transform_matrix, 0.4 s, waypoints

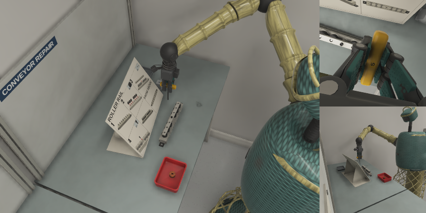R 695 -146 1048, 3 1 -100, 27 -96 0, 16. Base. Camera 141 669 2128, 37 -50 -78, -82 -58 -2
matrix: 0.963 0.269 0.030 0.695 0.269 -0.963 0.013 -0.146 0.033 -0.004 -0.999 1.048; gripper: 0.016
base: 0.000 0.000 0.000

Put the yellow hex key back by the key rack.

matrix: 0.973 0.227 0.036 0.810 0.227 -0.974 0.003 -0.259 0.036 0.006 -0.999 1.026; gripper: 0.000
